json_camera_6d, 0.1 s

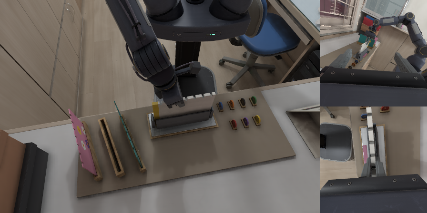R 67 -16 632, 39 42 82, 17 84 -52, 10. L 488 -326 577, -89 44 -14, -46 -87 19, 110. Camera 684, -4 -52 -85
{"right": {"position": [0.067, -0.016, 0.632], "rotation": [0.904, -0.343, -0.255, 0.172, 0.839, -0.517], "gripper": 0.010}, "left": {"position": [0.488, -0.326, 0.577], "rotation": [0.038, -0.233, -0.972, -0.458, -0.869, 0.190], "gripper": 0.110}}

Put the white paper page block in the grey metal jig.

{"right": {"position": [0.068, -0.016, 0.635], "rotation": [0.904, -0.342, -0.255, 0.172, 0.839, -0.516], "gripper": 0.030}, "left": {"position": [0.488, -0.325, 0.577], "rotation": [0.037, -0.233, -0.972, -0.458, -0.868, 0.191], "gripper": 0.110}}
